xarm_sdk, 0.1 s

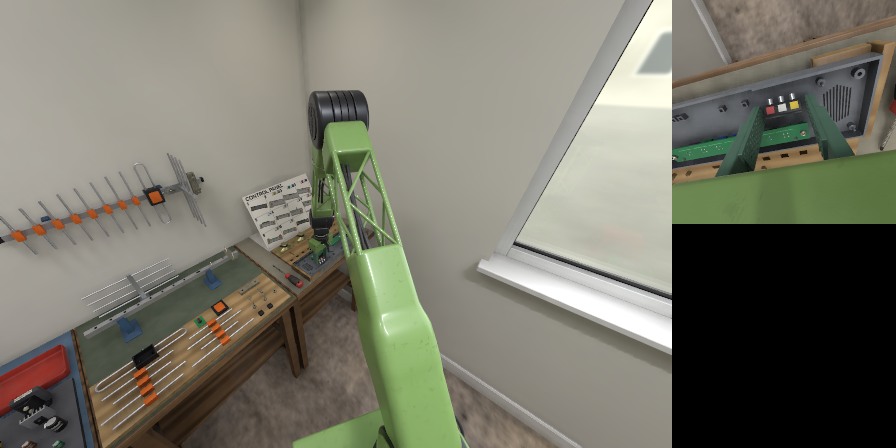R 805 18 17, 4 3 -100, -55 83 0, 53. Base. Camera 25 170 761, 79 -23 -56, -28 -96 0
arm.set_servo_cartesian([804.8, 18.2, 16.7, 179.8, 3.2, -146.4])
arm.set_gripper_position(432)
base.move(0.0, 0.0, 0.0)

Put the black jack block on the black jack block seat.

arm.set_servo_cartesian([805.0, 18.2, 16.6, 179.6, 8.9, -146.4])
